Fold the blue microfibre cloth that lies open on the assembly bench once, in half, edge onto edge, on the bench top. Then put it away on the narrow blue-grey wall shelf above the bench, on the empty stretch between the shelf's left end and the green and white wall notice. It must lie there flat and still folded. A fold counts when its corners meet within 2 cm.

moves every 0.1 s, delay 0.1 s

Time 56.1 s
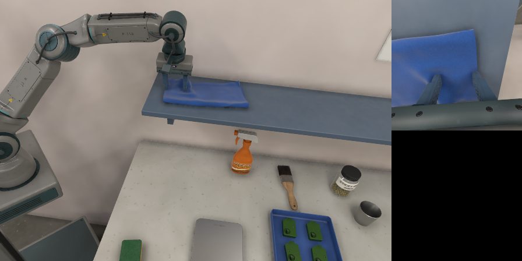C542 R491635452502599517401500512054e403596445

R494456496501500495504e494492493
R495450495501500491500
R497448495501500489500
R498446495500500488500
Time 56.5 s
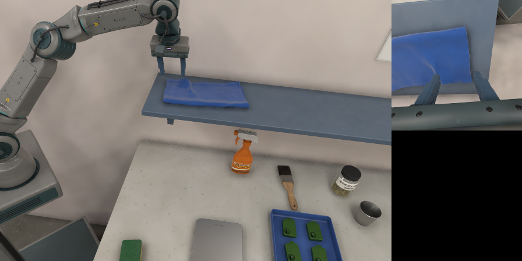C542 R488618450509598518401507512058e401593442

R499450495500500488500
R499468497500500492500
R499488499500500497503
hold
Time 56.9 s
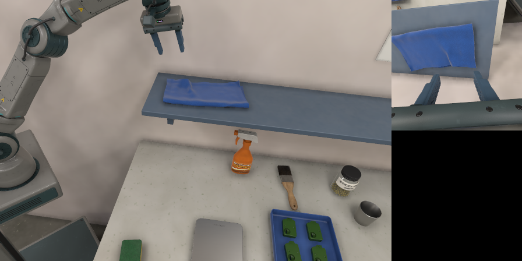C542 R487599448524595518403522512058e399589437

hold
hold
hold
hold
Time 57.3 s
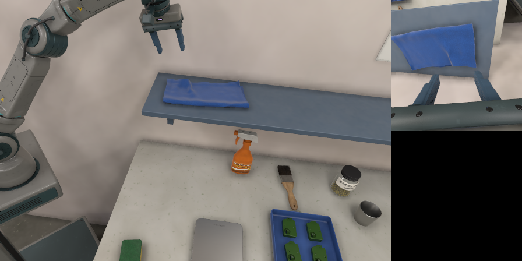C542 R487598448524595517403522512061e399589437

R511506503505505498493
R521512505509511497486
R526515506511514497500
R526514506511514496493
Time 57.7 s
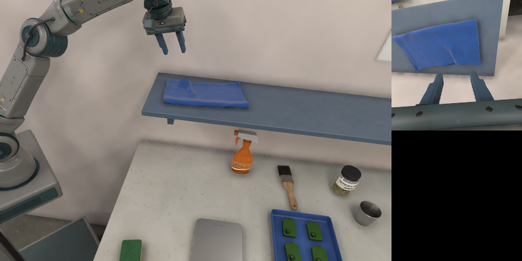C542 R491601449528594522405523520047e399589437

R526514506512513496500
R525514506512513496494
R527514505511514496500
R526513506511514496493
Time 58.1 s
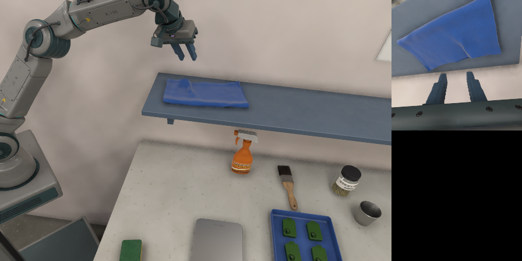C542 R502607452537588530412523542034e400591438

R525513506511514496500e503506508
R525514506511513496493
R526514506511513496500
R526513506511514496494
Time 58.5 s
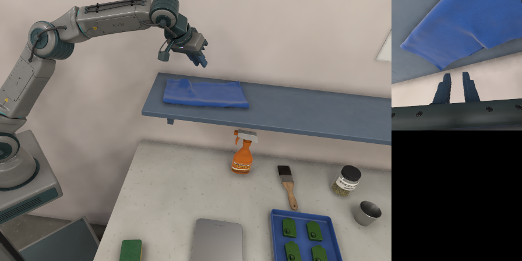C542 R513613454548580535424519562020e402593441

R526513505511514496500
R526514505511514496495
R526514504511513496500
R525513504511513495492
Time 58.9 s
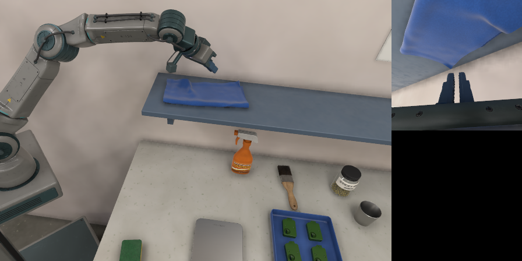C542 R524619456559572536439511578008e404596443

R525513504511514495500
R523512505510513496500
R515508503506508498500
R506503500503503499500
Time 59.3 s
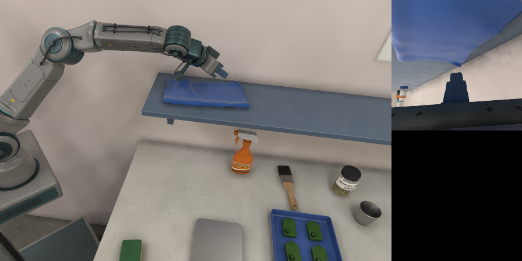C542 R534624458570563534455502589000e407600446

R500499499
hold
hold
hold
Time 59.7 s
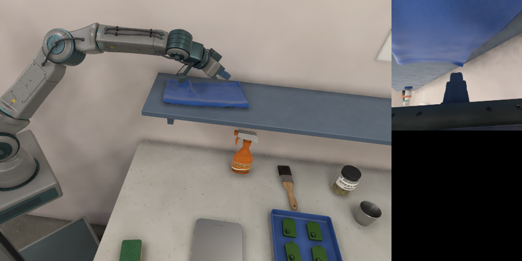C542 R536625458572561534458500591000e407600447

R505503503499500500500
R514508509
R521515514
R522516514
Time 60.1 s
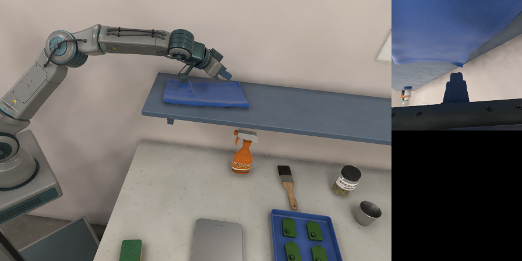C542 R538626459572561533458501591000e410603447

R519516510
R515516506500500500500
R510513504
R505507501
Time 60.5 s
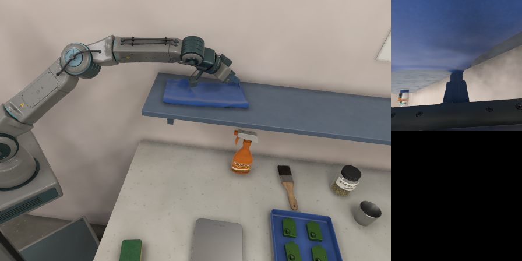C542 R547633464571562533458500591000e418612446

R501502500
R500502500
hold
R500502500
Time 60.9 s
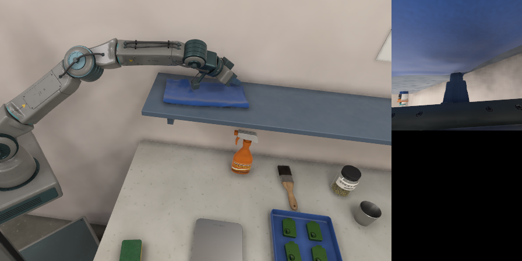C542 R548635464572562533458501591000e419613446

R501502499
R504502497
R506501495
R507502494
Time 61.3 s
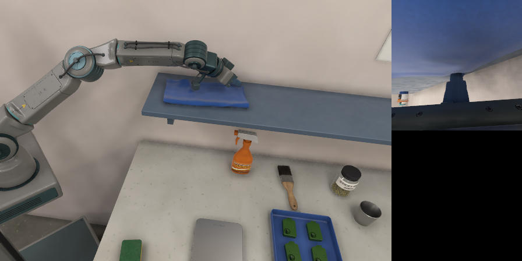C542 R548636464572562533458501591000e420613445

R508502493
R508501494
R506502495
hold
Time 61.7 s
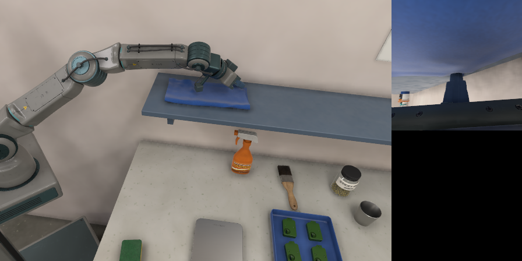C542 R551636461572562533458500591000e423616442

hold
R501501500
hold
hold
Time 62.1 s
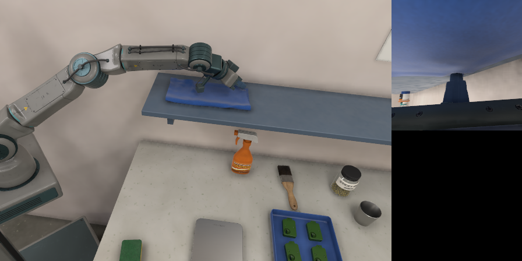C542 R552636461572561533458501591000e423616441

R500495500
R498490499500500501520
R493487497
R487486495500500500524
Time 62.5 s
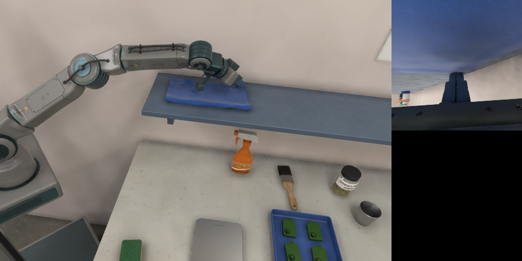C542 R552634460571562533458500591016e424616441

R483485495
R483486495
R490492496
hold
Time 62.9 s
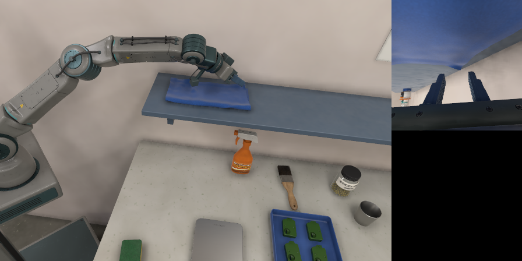C542 R546628458571562533458500591040e418609442

hold
hold
R508509506500500500494
R515517512
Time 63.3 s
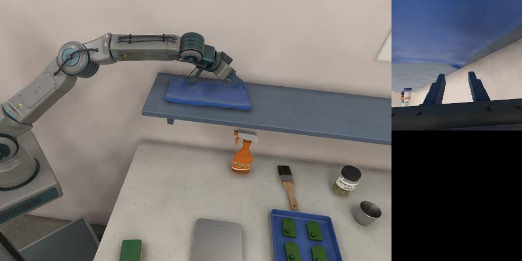C542 R545628458571562533458500591040e417608443

R515519511
R507511505501500499500
R501505500
R500505500
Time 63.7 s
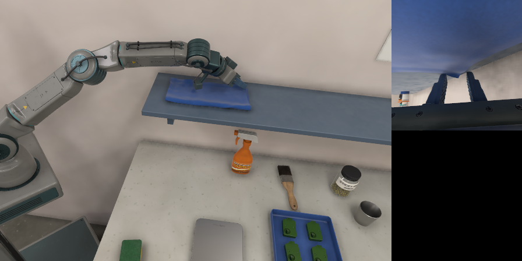C542 R550634462571562533458500591034e421614443

R503505498
R503502496500500500490
R502500494
R502500494500500500490
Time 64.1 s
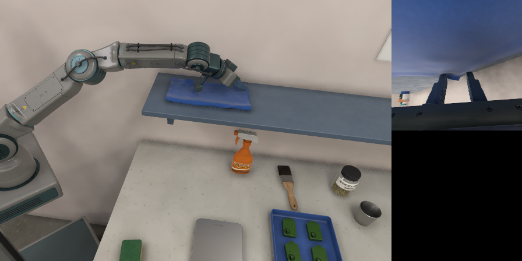C542 R550635461572561533458500591025e422614442

R503500495
R503500495500500500497
hold
hold
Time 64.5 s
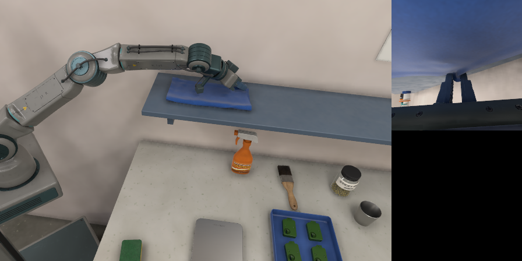C542 R551635459572561533458500591012e423615441

hold
R500500500500500500494
R500500499500500500494
hold
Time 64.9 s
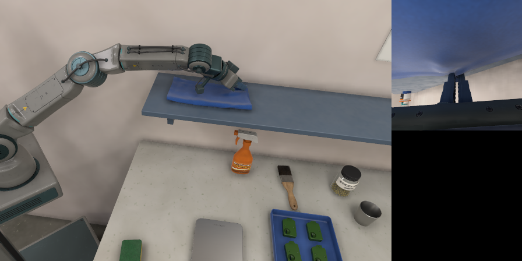C542 R552635458572561533458500591005e423615440

hold
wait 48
R502491500
R505483499499500501500
R509486496
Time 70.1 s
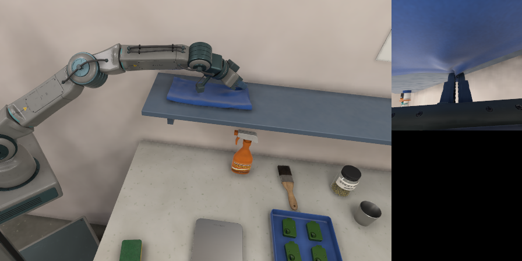C542 R552633458572561533458500591004e423615440

R512496495
R508507497
R503514500
R498510502
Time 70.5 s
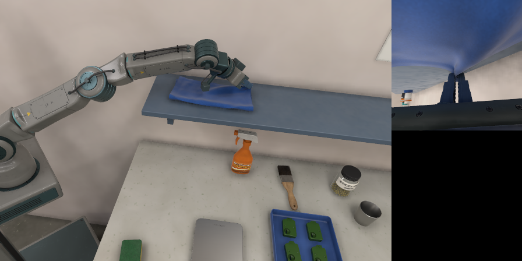C542 R556633456571562533458500591004e430622432

R499504501
hold
hold
hold
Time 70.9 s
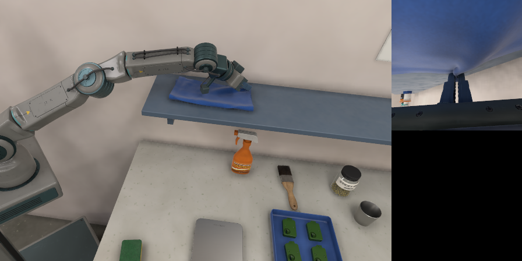C542 R555634457571562533458500591004e429621435

R502495495
R504492491
R504498491501500500500
R502506496501500500510
R500507501
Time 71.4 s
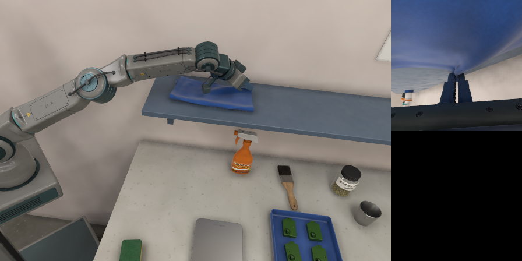C542 R557633454571562533458500591004e431623431

R499502502500500500514
R499498502
R497496502500500500505
R491491502
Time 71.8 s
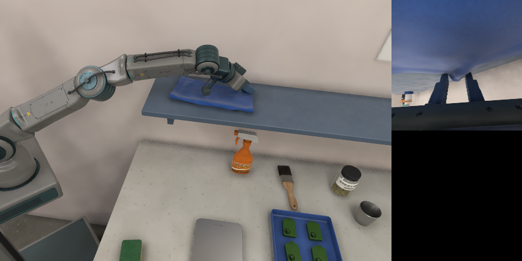C542 R556634454571562533458499591029e430622432

R485485501500500500507
R480481500
R481482499e480480515
R488489500e488488510
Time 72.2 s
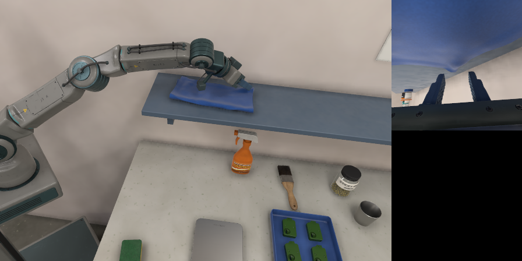C542 R551629455571562534458499591041e424614436

Re496497504
hold
hold
R482488499500500499505
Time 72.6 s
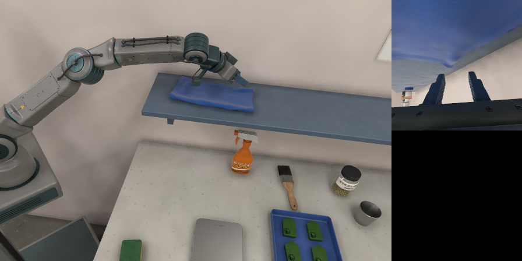C542 R548626455571562533458499591041e421611439

R464479498500501499510
R451474499
R451479500499500501504
R453485500498499502500
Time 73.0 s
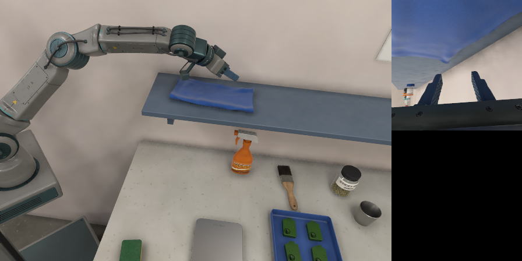C542 R536619455572561533458500591051e408599444

R451489501498498503504
R448491503498497503500
R448493503498497503504
R448494504499497503500
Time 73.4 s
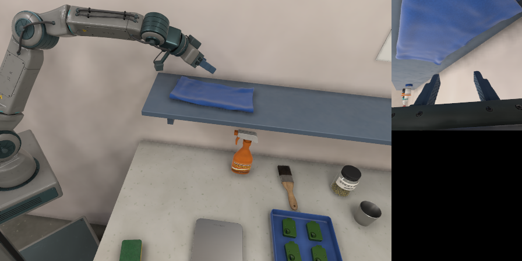C542 R516614456570563534456501590059e388586445

R448493504499497503504
R448493503498497503500e454481478
R450494503498497503503e457482469
R462496503499498503500e469486465
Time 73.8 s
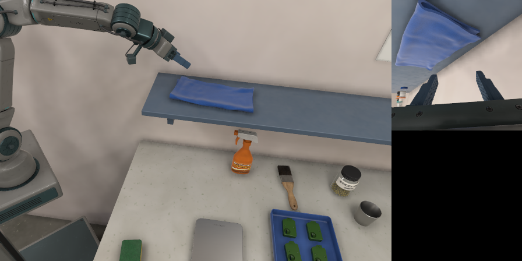C542 R494612458566566536452501588067e367576437

R475497501499499502500e482490466
R482497500e489493465
R482497502499499502500e495494453
R482500502
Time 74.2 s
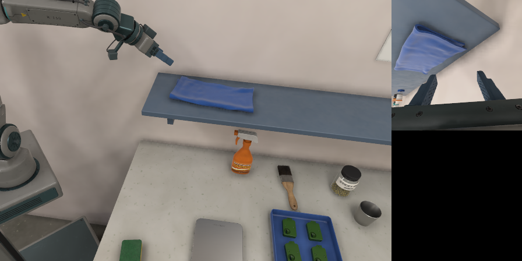C542 R481610459564568536450501587070e357571423

R486499499500499501500e502499457
R492499501
R496498501
hold
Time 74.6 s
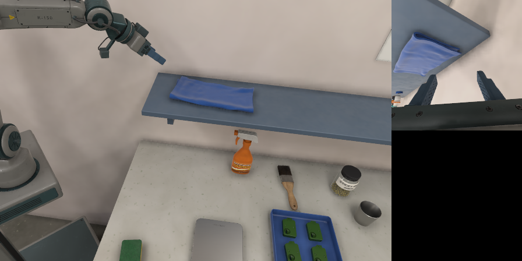C542 R476610459562569537449500586070e357571406

hold
R505506502499495501489
R509508506498489501500e501502554
R513508510498486501488e508506565
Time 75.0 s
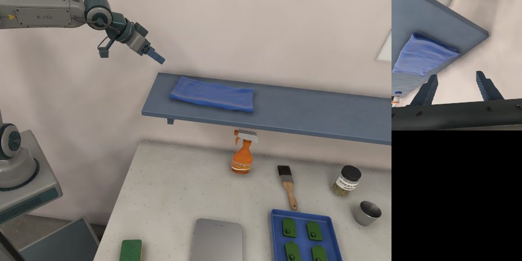C542 R476611459560570538447500585059e357571409

R516511510498484501500e521511556
R518514509498482501489
R519515510498481501500
R518515511498481502488
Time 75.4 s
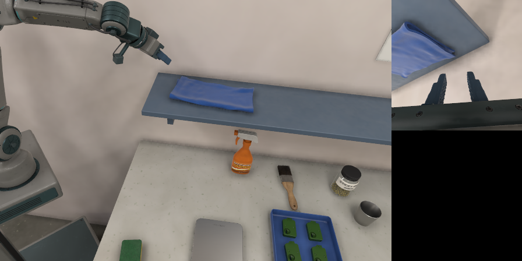C542 R482615464550572548429502571036e365574432

R517515510498481502500
R517515509498481502488
R516514509498481501500
R516515510498481501489
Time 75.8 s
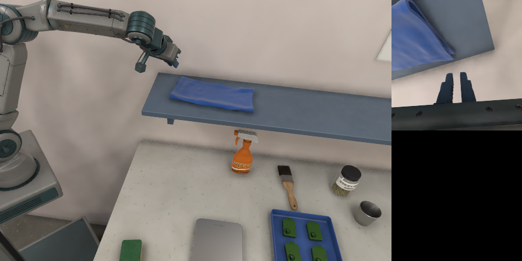C542 R489621468533575557413501549012e382582439

R516515510498481502500
R515513507498483502500
R509508503499490501500
R502502501
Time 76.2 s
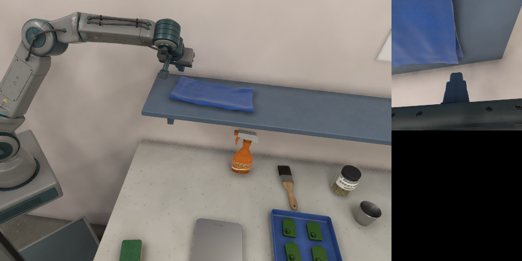C542 R496627471515578561403500524000e400591440

hold
hold
R501503501
R501511506
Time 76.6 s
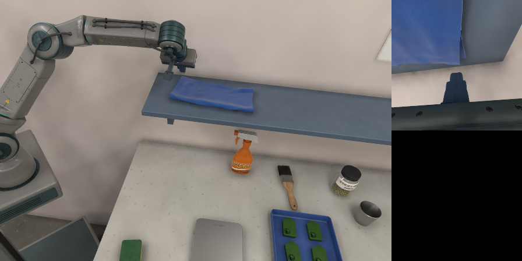C542 R496628472513578561402500521000e402593440

R501518509
R502519508
R501514504
R500507501
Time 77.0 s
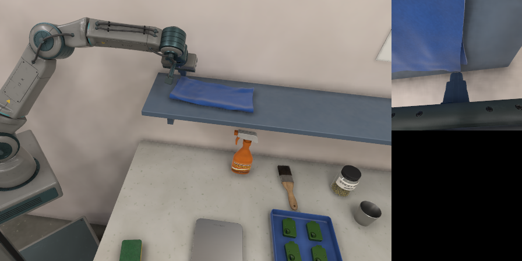C542 R497634474513578561402500521000e402594442

R500503500
R500502500
R500502500
hold
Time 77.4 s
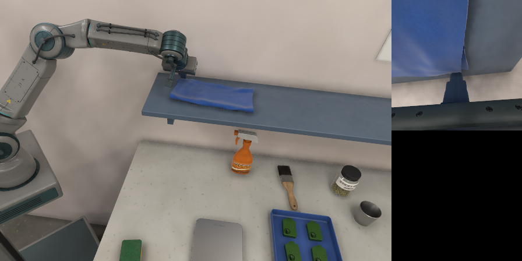C542 R497636475513578561402500521000e402594442

R499502500
R497502499
R495502499
R494501498
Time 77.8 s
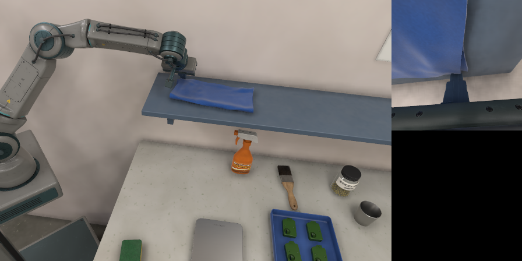C542 R497636474513578561402500521000e401593442

R494501498
R494501498
R495501498
R497501499
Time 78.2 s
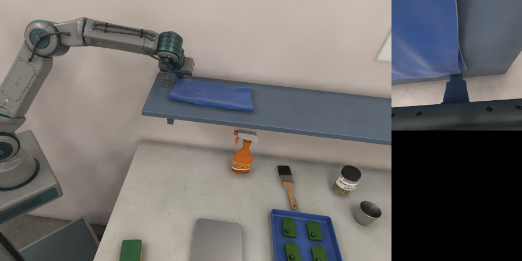C542 R494636474514578562402500521000e399591442

R499501500500500500500
hold
hold
R500494500
R499486499499500501528
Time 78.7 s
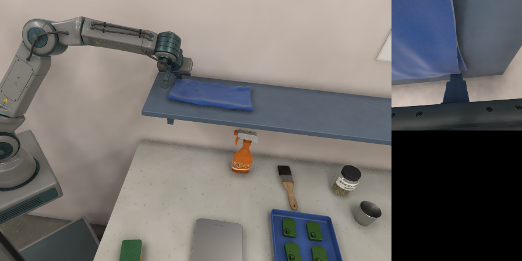C542 R493636474514578562402500521000e398591442

R496476492498500501500
R493468483496500501540
R491462478495500501532
R491463478494500501500
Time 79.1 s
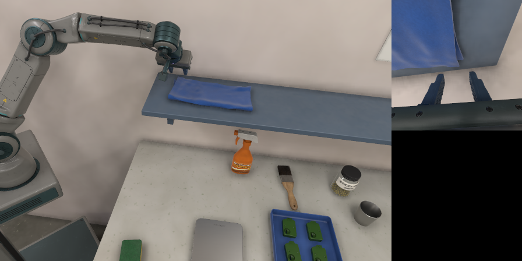C542 R492628470513580559402500521056e397590440

R495477486496500501500
R498491495
hold
hold
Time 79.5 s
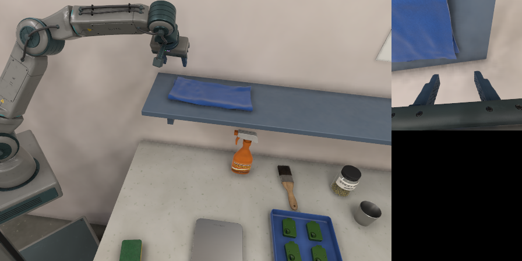C542 R489617464512583555402500521060e397588437

R499502499496494497500
R499503499493488494500
R499504499491485493500
R499504499491485493497
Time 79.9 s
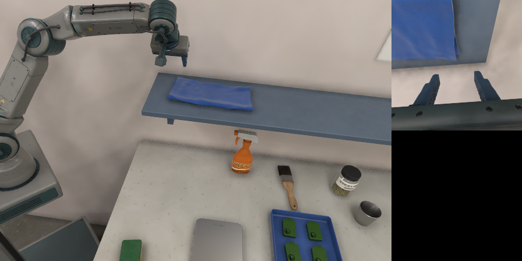C542 R489618464511585551401505513060e398589437

R498504498491485493497
R499504498491485493500
R499504498491485493500
R499504498491485493500
